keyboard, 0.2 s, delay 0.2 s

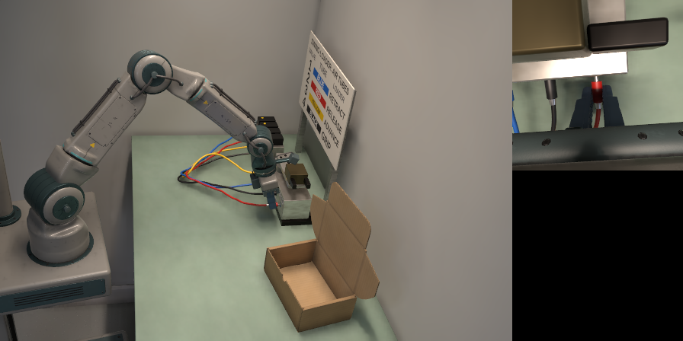R 151 995 1306, 27 96 5, 20 -1 -98, 12. Base. Camera 1913, 6 56 83, 99 -10 0

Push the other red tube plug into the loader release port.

> d5 f1 w1 x11
